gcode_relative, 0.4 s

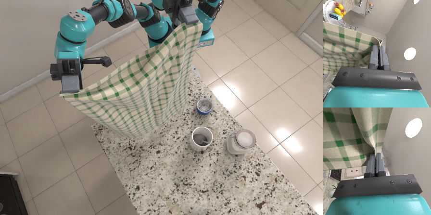R 809 -469 636, 95 14 26, -30 30 91, 3. L 656 -124 637, 97 22 -8, 3 19 98, 3. Camera 1077 -259 1072, -37 2 -93, 18 98 -6

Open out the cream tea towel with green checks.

T1 G91 G1 X0.1 Y0.0 Z0.0 A0.0 B0.0 C0.0 S4.1
T2 G91 G1 X0.5 Y-0.1 Z1.1 A0.0 B0.0 C0.0 S0.0
